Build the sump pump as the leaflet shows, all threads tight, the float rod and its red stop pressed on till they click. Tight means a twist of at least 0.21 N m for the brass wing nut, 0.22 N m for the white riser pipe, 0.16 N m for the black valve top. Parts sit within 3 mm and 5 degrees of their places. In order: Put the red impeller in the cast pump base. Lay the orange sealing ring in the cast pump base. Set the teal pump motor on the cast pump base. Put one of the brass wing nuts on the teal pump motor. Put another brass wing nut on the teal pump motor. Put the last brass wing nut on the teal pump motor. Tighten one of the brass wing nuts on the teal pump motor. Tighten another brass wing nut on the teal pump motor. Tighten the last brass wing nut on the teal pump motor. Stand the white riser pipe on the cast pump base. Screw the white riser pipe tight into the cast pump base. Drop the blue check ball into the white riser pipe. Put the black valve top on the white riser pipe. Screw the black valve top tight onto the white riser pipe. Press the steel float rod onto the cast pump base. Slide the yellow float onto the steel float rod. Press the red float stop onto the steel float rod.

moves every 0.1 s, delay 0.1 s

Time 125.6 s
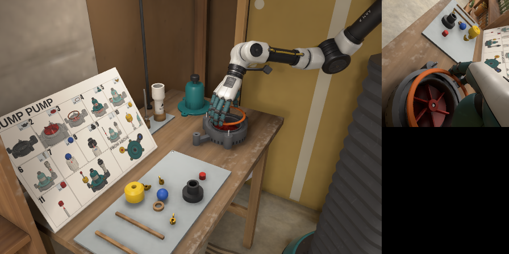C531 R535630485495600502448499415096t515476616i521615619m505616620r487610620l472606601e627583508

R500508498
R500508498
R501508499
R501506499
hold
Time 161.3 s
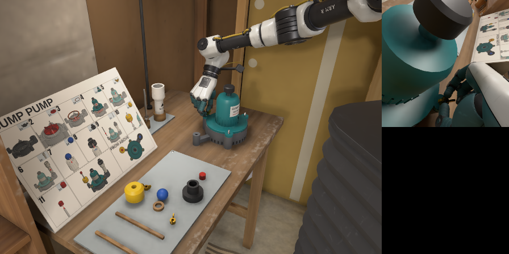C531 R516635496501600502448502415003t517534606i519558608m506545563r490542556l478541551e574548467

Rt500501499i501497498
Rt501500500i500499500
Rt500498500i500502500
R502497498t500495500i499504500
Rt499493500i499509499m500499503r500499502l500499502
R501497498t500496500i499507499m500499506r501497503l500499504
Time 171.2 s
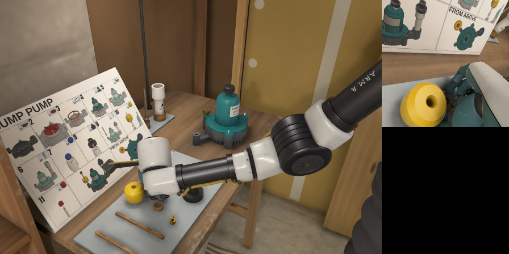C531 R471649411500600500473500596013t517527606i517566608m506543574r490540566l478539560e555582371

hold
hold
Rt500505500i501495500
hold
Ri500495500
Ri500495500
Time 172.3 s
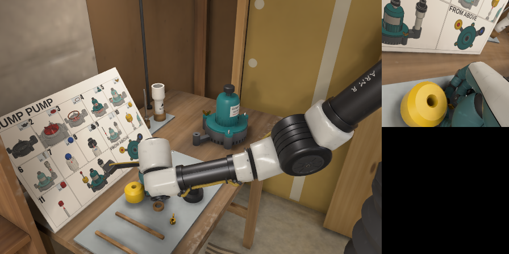C531 R471649411500600500473500596004t517532606i518558608m506543574r490540566l478539560e555582371

Rm500500497r500500497l501500497
Rt500504498i500495498m500500497r500500497
R501497499m500500497r500500497l501500497
R501492499m500500497r500500497
R501486499i501495498m500500497r500500497l500500498
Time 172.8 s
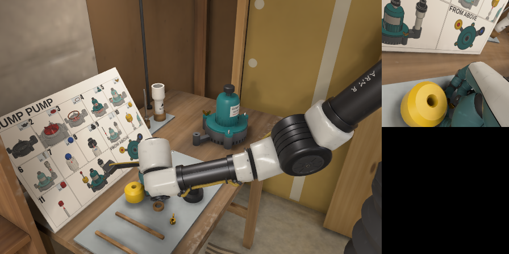C531 R471649411500600500473500596002t518533606i518558608m506543569r490540561l479539555e555583371

R501483500m500500497r500501497l500500498
R501484499
R501489499m500500497l500501498
Rm500501498r499501499
hold
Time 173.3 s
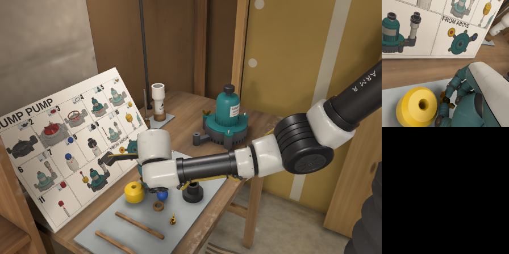C531 R471643411500600500473500596002t518534606i518558608m506543564r490541558l479540552e557583373

hold
R507496505501504503500m500501499r500501499l500501499
R514494512503508506500
R522492519504512509500
R525491521505514511500
R527491523505516512500
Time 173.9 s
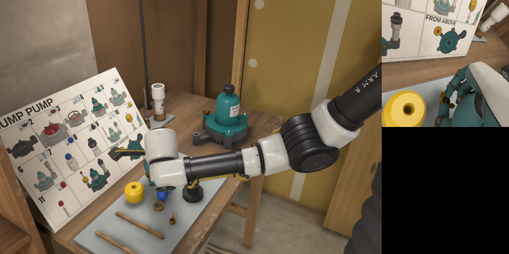C531 R475642415493600504482495598003t518534606i518558608m506545563r490542556l478541551e563584376

R528491523505516511500
R528491524504517510500
R529491524504518508500
R531490525502519507500
R532489526501519506500
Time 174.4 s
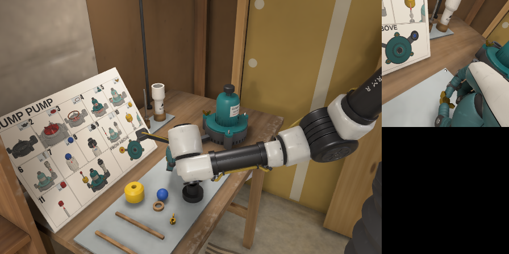C531 R488638428478596515512487598003t518534606i518558608m506545563r490542556l478541551e576585385

R533490527500519504500
R533490526499520503500
R534489526497520501500
R533489525496520500500
R533489525495519499500
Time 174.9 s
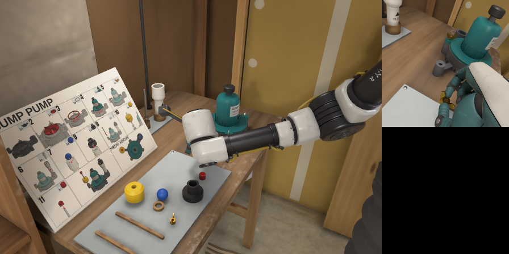C531 R504633442477595522545490589003t518534606i518558608m506545563r490542556l478541551e584579398

R532489524494519498500
R531489524492518497500
R530489522491518496500
R529490521490517494500
R527490519489516493500
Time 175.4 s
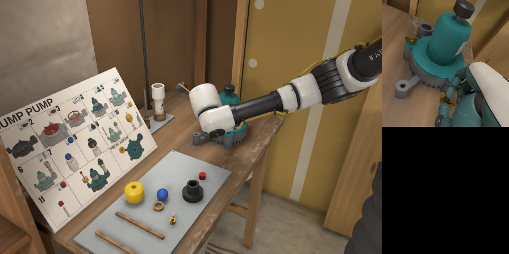C531 R521629454487598518571497571003t518534606i518558608m506545563r490542556l478541551e587564415

R527490519488516493500
R526491517489515494500
R520499513492512496500
R512507507494507497500
R506507502
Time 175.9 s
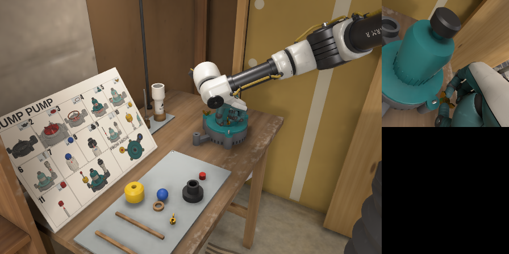C531 R533627463499600503586500550003t518534606i518558608m506545563r490542556l478541551e585549425

R502502499499501499500
hold
hold
R501498499
R500501500
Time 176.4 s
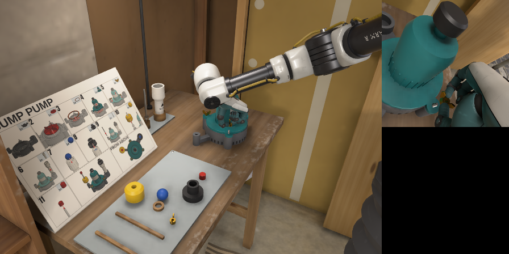C531 R535629464500600499588500548003t518534606i518558608m506545563r490542556l478541551e584552423

R499506500501500498500
R498509498501500497500
R498508496
R499506497
R500504498
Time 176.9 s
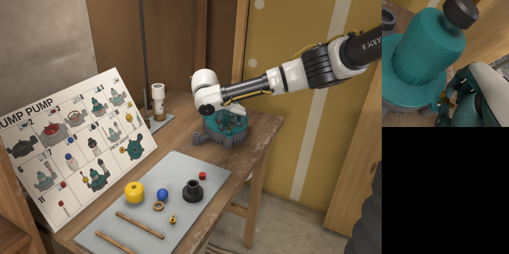C531 R534633464503600500588497548003t518534606i518558608m506545563r490542556l478541551e581559418

R501504499
R501504499
R501503499
hold
hold
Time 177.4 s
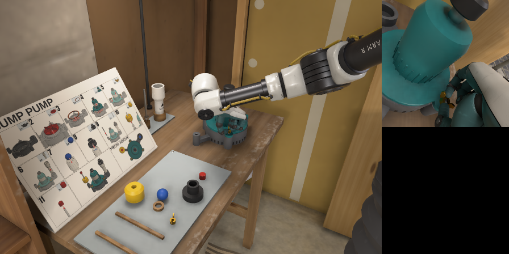C531 R534636464503600500588497548003t518534606i518558608m506545563r490542556l478541551e580562416

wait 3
R500497498
hold
hold
Rt500502499i501496498r500501500
Rt500501499i500498499
Rt500499500i500501500r500499500
Rt500496500i500503500r500499500
Rt500494500i500505499
R501497499t500494501i499508499m500499505r500500503l500500503
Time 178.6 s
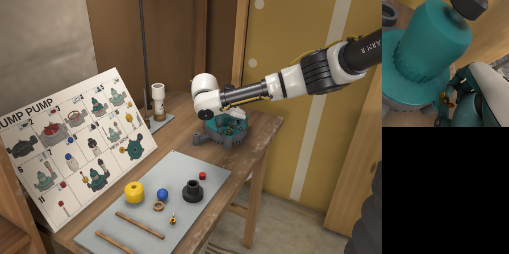C531 R534635464503600500588497548007t518531606i518561608m506545563r490542556l478541551e580562416

R501497499t500497500i499505499m500499506r500499504l500499503
Ri499502500m500500506r500499507l501498506
R500496498m500500506l500500503
R499485497501499500500t499500500m500499505r500500504l500500503
R498474495502496501500
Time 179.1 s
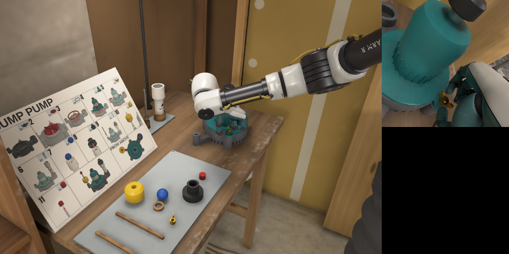C531 R534635464503600500588497548014t518527606i517567608m506544572r490541564l478540556e580562416

R493473489504491502500r500500502l500500502
R490480481505485502500
R487486476506482503500l501500501
R486487476507481503500l501499501
R485487477507481504500m500501501
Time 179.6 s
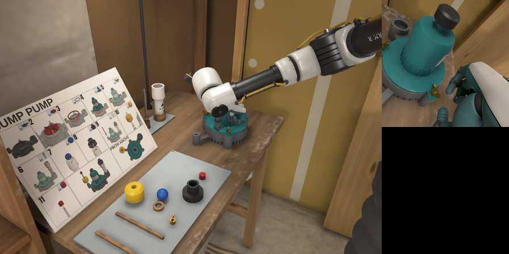C531 R530625457498600509576496565013t517527606i517567608m506543573r490541566l479540559e587552424

R486488477506482503500
R486488477506481503500
R486490476506481503500
R486491476506481502500
R486491476506481502500
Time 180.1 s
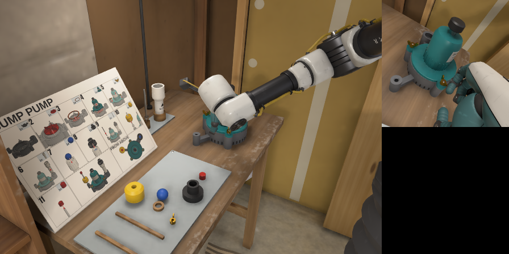C531 R522620446488598518551491585014t517527606i517567608m506544574r490541566l479539559e592553424

R486492476505480501500
R486494476505480501500
R486495476504480500500
R486496475504480500500
R486496475504480499500
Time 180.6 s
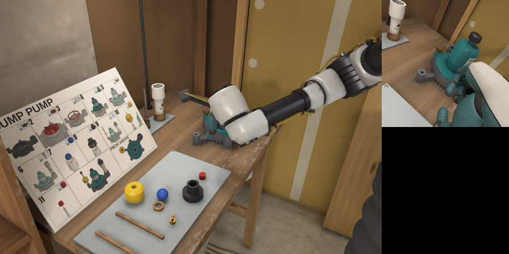C531 R515617435481596520520483597014t517527606i517567608m506544574r490541566l479539559e597563416

R487497475504480499500
R487498475503480498500
R487499474503480498500
R487500475503480498500
R487501474502480497500i500501500
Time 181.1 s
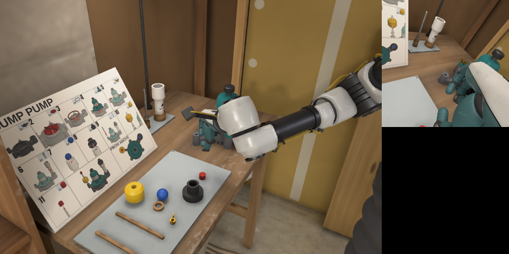C531 R509616422477596519486478596014t517527606i517567608m506544574r490541566l479539559e602572408

R487502475502480497500
R487502475502480497500
R488504475501480496500
R488505475501480496500
R488507475501480496500
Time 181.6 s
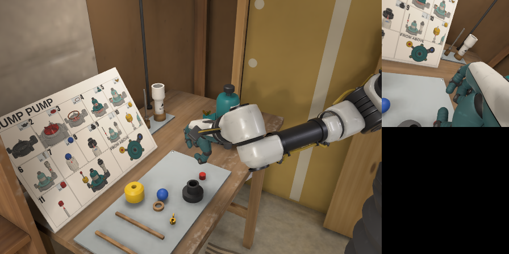C531 R503618410478597514452477585014t517527606i517568608m506544574r490541566l479539559e604578401

R489508476500480495500
R489510475500480494500
R489512476499480494500
R489514475499481494500
R490514476499481494500
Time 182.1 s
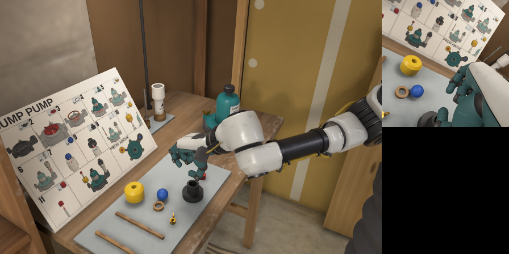C531 R498624398483598507425483563014t517527606i517568608m506544574r490541566l479539559e604582395

R490516476499481493500
R490516477499481493500
R490517477498482493500
R491516477498482493500
R492514480499484494500
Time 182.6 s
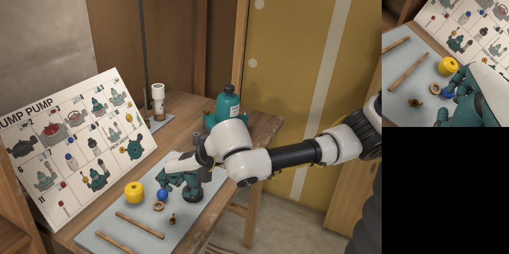C531 R493632387494600502407494536014t517527606i517568608m506544574r490541566l479539559e600586388

R494510484499487495500
R497506490
R499501496500497499500
hold
R500498500500500500500
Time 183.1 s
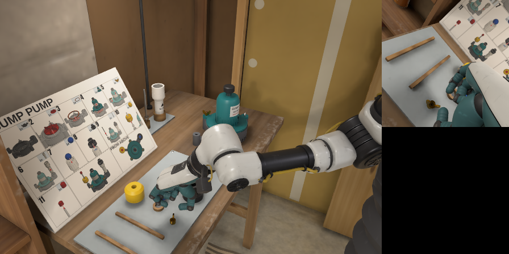C531 R491636381500600500402500521014t517527606i517568608m506544574r490541566l479539559e595588384

hold
R499506499500498500500
R497518499500493500500
R497526499500492500500
R498528500500495500500
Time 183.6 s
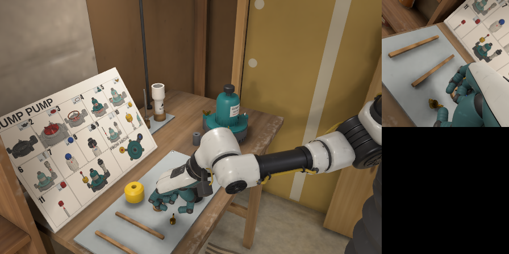C531 R491641382500600500401500516014t517527606i517568608m506544574r490541566l479539559e595588383

R500523499
R500512499
R500504499
hold
hold
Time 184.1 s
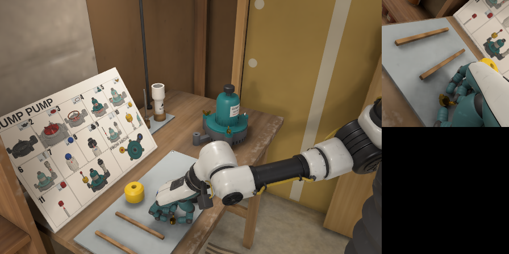C531 R490649382500600500401500513014t517527606i517568608m506544574r490541566l479539559e594589381

hold
Rt500505500i500495500
hold
Ri501495500
Ri501495500
Ri501495500
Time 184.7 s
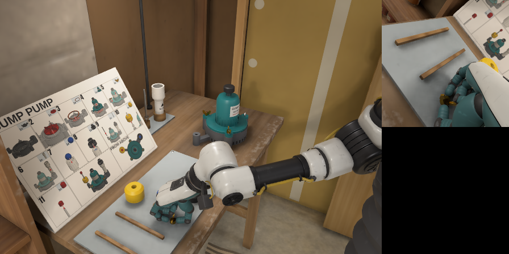C531 R490649382500600500401500514007t517531606i518563608m506544574r490541566l479539559e594590380

Rt500502500i500495500
Rt501500500i500499499
Rt501501499i500498498m500500499r500500499l500500499
Rt501503498i501496498m500500497r500500497l500500497
Rl501500497
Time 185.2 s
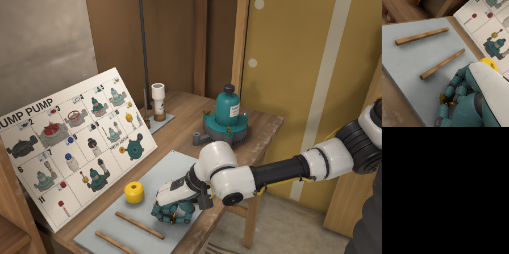C531 R490649382500600500401500514005t518532606i518559607m506544574r490541566l479539559e594590380

Rt500504499i501495499m500500497r500500497
Ri501495498m500500497r500500497l501501498
Rt499504499m500500497r500500497l500500498
Rm500500497r500500497l500500498
Rm500500497r500500497l500500498
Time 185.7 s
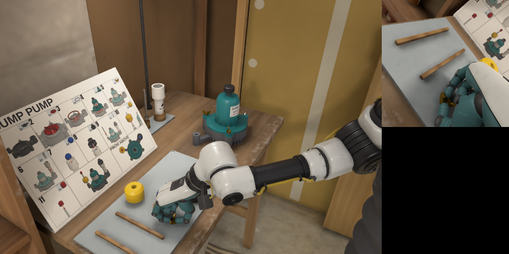C531 R490649382500600500401500514003t518533606i519558608m506544569r490540561l479540555e594590380

hold
Rm500500497r500501498l500501498
hold
R499500499
Rm500501498r499501499l500501499
